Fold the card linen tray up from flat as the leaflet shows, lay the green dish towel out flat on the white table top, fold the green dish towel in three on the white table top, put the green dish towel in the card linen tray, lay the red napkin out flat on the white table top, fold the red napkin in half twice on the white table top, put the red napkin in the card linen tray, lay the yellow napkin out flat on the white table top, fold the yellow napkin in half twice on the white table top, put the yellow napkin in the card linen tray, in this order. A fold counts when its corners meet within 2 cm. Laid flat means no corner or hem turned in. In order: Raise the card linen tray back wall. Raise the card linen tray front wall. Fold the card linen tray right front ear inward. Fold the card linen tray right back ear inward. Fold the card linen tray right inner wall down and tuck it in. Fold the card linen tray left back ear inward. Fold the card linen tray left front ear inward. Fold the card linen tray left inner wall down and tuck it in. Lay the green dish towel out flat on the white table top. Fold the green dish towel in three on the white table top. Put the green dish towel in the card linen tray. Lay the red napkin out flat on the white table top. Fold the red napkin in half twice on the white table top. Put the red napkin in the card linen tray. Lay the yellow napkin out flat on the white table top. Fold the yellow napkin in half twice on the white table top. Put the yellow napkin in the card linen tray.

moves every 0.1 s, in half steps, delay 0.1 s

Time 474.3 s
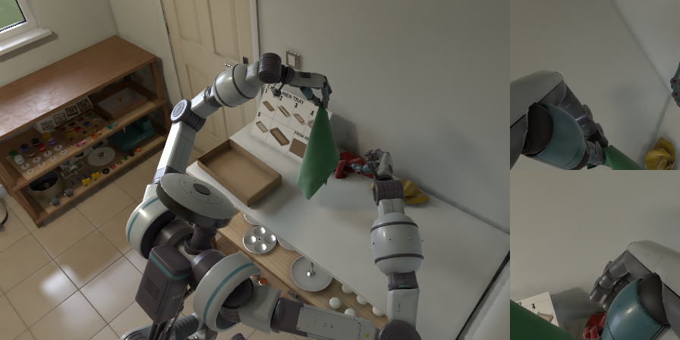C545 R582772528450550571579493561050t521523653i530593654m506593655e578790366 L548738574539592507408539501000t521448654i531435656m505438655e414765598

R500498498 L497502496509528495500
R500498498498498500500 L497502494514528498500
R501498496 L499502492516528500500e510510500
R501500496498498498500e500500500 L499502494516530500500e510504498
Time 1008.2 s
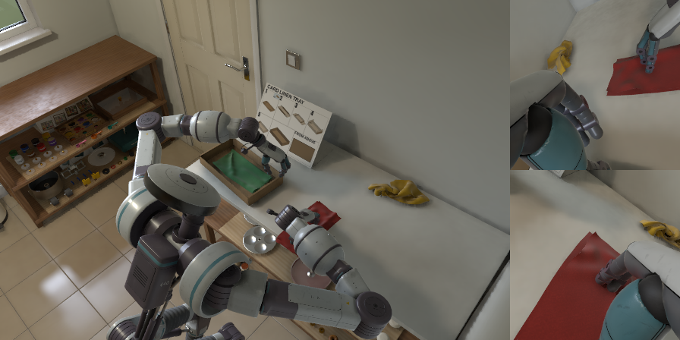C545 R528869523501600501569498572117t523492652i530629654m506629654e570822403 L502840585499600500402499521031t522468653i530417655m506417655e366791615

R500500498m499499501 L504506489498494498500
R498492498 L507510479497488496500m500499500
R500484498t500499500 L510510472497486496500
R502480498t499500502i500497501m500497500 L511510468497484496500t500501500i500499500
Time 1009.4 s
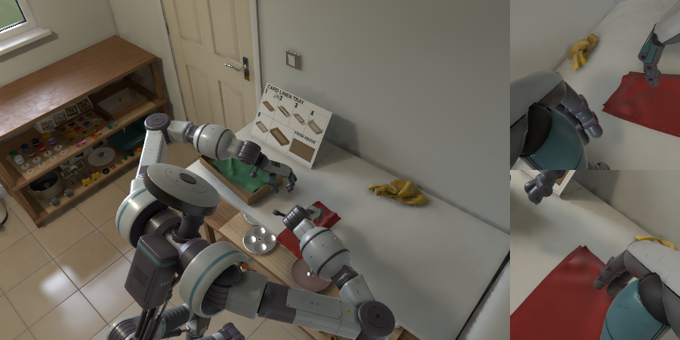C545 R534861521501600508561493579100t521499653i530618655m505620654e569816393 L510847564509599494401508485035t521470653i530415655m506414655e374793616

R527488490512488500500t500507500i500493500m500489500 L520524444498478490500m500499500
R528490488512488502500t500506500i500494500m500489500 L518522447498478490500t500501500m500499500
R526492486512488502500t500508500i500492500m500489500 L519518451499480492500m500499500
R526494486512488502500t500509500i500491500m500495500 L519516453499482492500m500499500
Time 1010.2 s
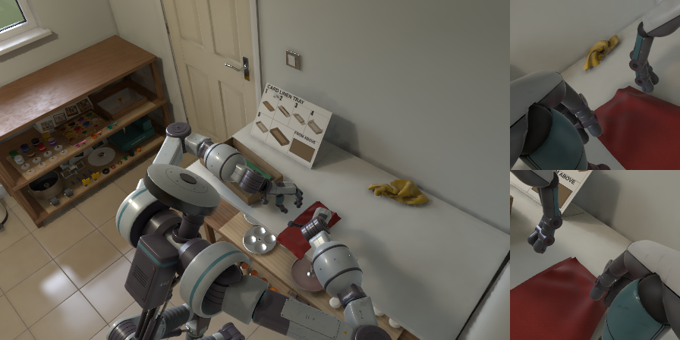C545 R544857517498598522548482586059t521518653i530597655m506599654e562811371 L518854544522597496411519458039t521471653i530412655m506412655e395806614

Rt500502500m500495500 L507508481500492498500e527512494
R504500497t500499500i500499500m500499500 Le512504498
Rt501505500i500497500m500499500
Rt500501500i500499500m500498500
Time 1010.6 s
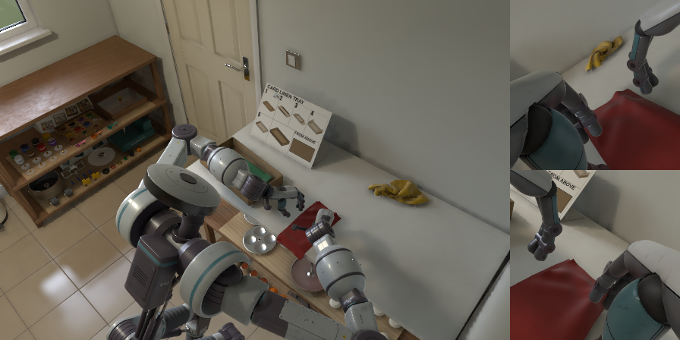C545 R546857516498597525545479587054t521520653i530594655m506595654e560809366 L520856541524597497414520454039t521472653i530412655m506412655e401808613

Rt500502500i500498500m500499500
Rt500507499i500495499m500496499
Rt500501500i500501500m500499500
Rt500499500i500501500 L500500498
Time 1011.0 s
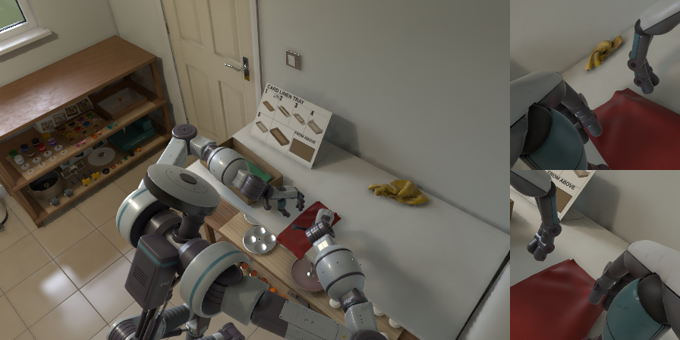C545 R546857516498597525546479587045t522526653i530590654m506593654e560810366 L519856541524597497414520454039t521472653i530412655m506412655e401808613

hold
Ri500501500
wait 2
B495500500
B483500500
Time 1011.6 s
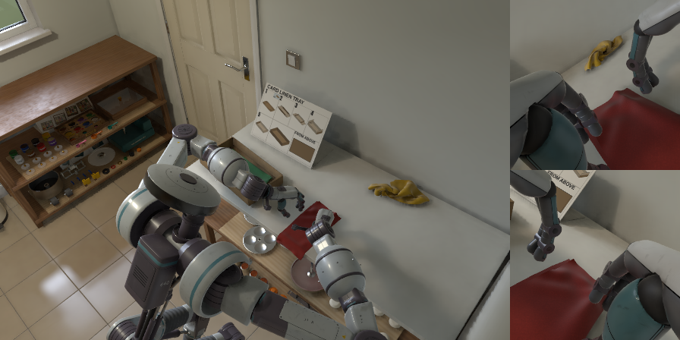C545 R546857516498597525546479587049t521523653i530593654m506593654e560810366 L519856541524597497414520454039t521472653i530412655m506412655e401808613

B466500500
B452500499
L493492493 B445500499
B445500499
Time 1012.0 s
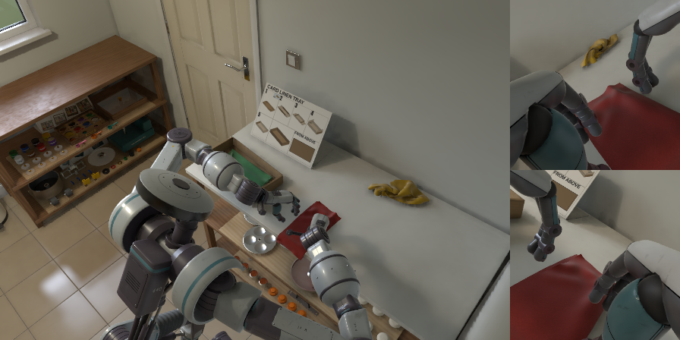C545 R538858508497597524546480587049t521523653i530593654m506593654e552810358 L512856533524597497413520454039t521472653i530412655m506412655e393808605

B453500500
B466500500
B484500500
hold
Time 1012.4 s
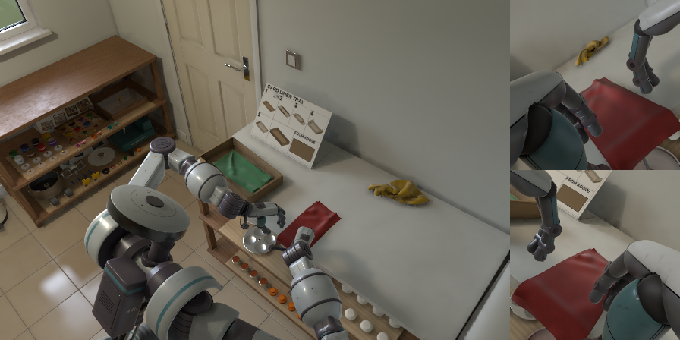C545 R523856493498597525546479586049t521523653i530593654m506593654e537810344 L497855518524597498414521454039t521472653i530412655m506412655e379808591

hold
hold
hold
hold
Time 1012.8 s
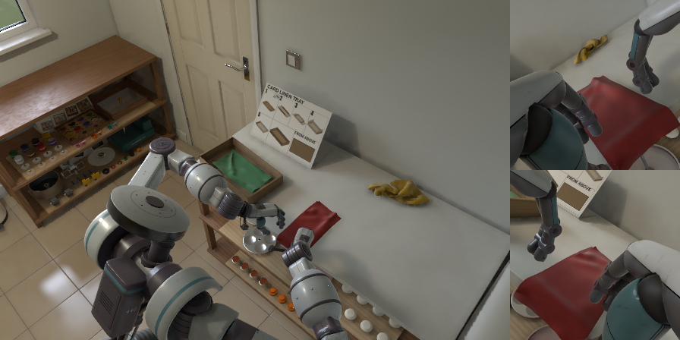C545 R523857494497597524546480586049t521523653i530593654m506593654e537810344 L497856519524597497413520454039t521472653i530412655m506412655e379808591

hold
hold
hold
hold
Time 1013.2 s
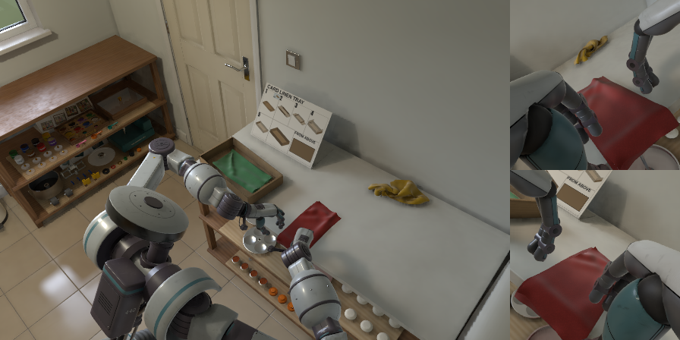C545 R523857493498597525546479586049t521523653i530593654m506593654e537810343 L497856518524597497414520454039t521472653i530412655m506412655e379808591

hold
R498500498504500497500t500499500i500501500m500501500 L499500496502500498500t500502501i500498500m500498500
R498502498506500497500t500498500i500502500m500502500 L501502494503498493500i500499500m500499500
R495504497508502497500 L501506492505498491500t500503500i500497500m500497500
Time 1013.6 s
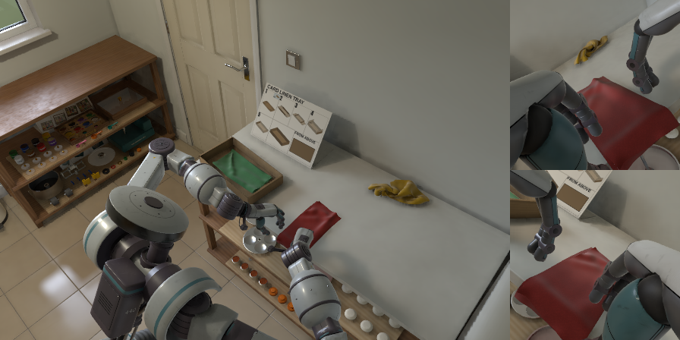C545 R523857493498597525546478586050t521523653i530593654m506593654e537810343 L497856518525597498414521454040t521472653i530412655m506412655e379808591

R495504497509502495500 L501506494507496491500t500500499i500500499m500500499
R493506497509502495500t500498500i500502500m500502500 L501508494507496491500t500503500i500497500m500497500
R495508497509502495500i500501500 L501508494506498489500t500501500i500499500m500499500
R495510497511502494500t500497500i500503500m500503500 L501512492506498489500t500504500i500496500m500496500
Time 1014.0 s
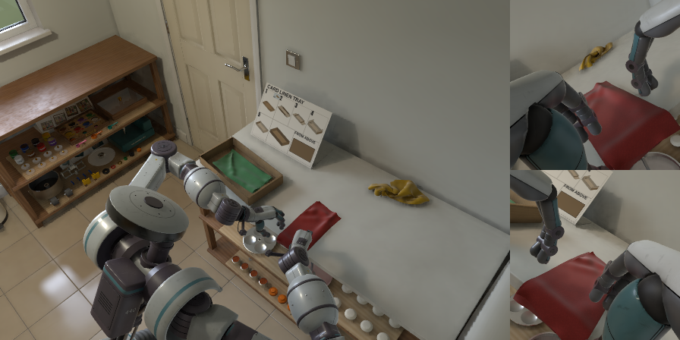C545 R522858493502595531546472584053t521521653i530595654m506595654e535811341 L497857517531595502416528453044t521474653i530410654m506410654e380812590

R494512499513500494500t500498500i500501500m500501500 L501514492506496489500t500501500i500499500m500499500
R494516499513500494500t500496500i500503500m500503500 L503518491506496489500t500504500i500496500m500496500
R496518501513502494500t500499500i500501500m500501500 L503520493508496487500t500501500i500499500m500499500e509526493
R496518501513502492500t500496500i500504500m500504500 L503520493508496485500t501504500i500496500m500496500
